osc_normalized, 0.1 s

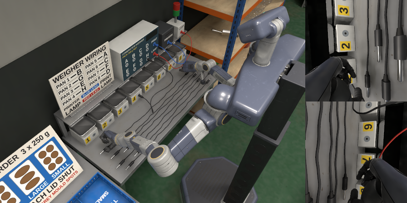R 538 -328 35, 41 -58 -70, 81 58 0, 12, tips 18 27 106, 18 66 107, 7 43 74, -10 40 66, -21 39 60. L 549 464 34, 40 58 -71, -82 57 0, 13, tips 18 -27 106, 18 -67 108, 7 -44 74, -10 -40 66, -22 -39 60. Base. Camera -145 917 1236, 42 -53 -74, -79 -62 -1

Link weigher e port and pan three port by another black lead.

[0.000, 0.000, 0.000, 0.000, 0.000, 0.000, 0.75, 0.000, 0.000, 0.000, 0.000, 0.000, 0.000, 0.000, 0.000, 0.000, 0.000, 0.000, 0.000, 0.000, 0.000, 0.000, 0.000, 0.000, 0.000, 0.000, 0.000, 0.000, 0.73, 0.000, 0.000, 0.000, 0.000, 0.000, 0.000, 0.000, 0.000, 0.000, 0.000, 0.000, 0.000, 0.000, 0.000, 0.000, 0.000, 0.000, 0.000]
